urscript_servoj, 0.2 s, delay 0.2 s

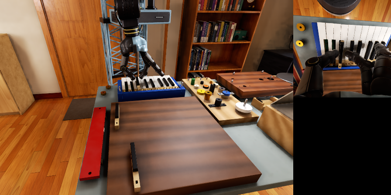R joints 30 40 10 131 -2 11 -95, 504 -139 59, 2 10 -99, 26 96 10, 16, tips 0 -22 175, 30 104 172, 0 18 177, -30 111 168. Torso joints 580. Camera 1136 -387 337, -78 37 -51, 42 91 1
servoj([0.5166, 0.6988, 0.1691, 2.2852, -0.0360, 0.1860, -1.6610])
rq_move(228)
set_thumb([0.000, -0.022, 0.175])
set_index([0.030, 0.104, 0.172])
set_middle([0.000, 0.018, 0.177])
set_ring([-0.030, 0.111, 0.168])
set_torso([0.580])

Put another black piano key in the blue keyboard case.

servoj([0.5121, 0.6744, 0.1674, 2.2946, -0.0370, 0.1914, -1.6553])
rq_move(224)
set_thumb([0.000, -0.022, 0.176])
set_index([0.030, 0.124, 0.158])
set_middle([0.000, 0.019, 0.178])
set_ring([-0.030, 0.123, 0.158])
